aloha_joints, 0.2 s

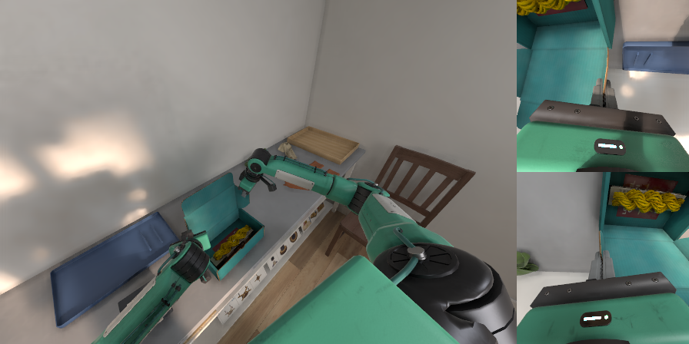R joints 46 49 -48 102 62 -81 7, 631 -290 205, 29 18 -94, -53 85 -1, 2. L joints 34 13 -66 111 -10 -88 63, 563 -30 182, 79 -7 -61, 8 100 0, 2. Torso joints 742. Base. Camera 129 -48 765, 67 -41 -62, -53 -85 0
[0.588, 0.232, -1.145, 1.939, -0.174, -1.534, 1.094, 0.02, 0.804, 0.864, -0.834, 1.780, 1.074, -1.411, 0.128, 0.02, 0.742, 0.000, 0.000, 0.000]

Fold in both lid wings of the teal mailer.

[0.578, 0.110, -1.142, 1.845, -0.299, -1.693, 1.197, 0.00, 0.792, 0.838, -0.833, 1.822, 0.975, -1.457, 0.384, 0.00, 0.741, 0.000, 0.000, 0.000]
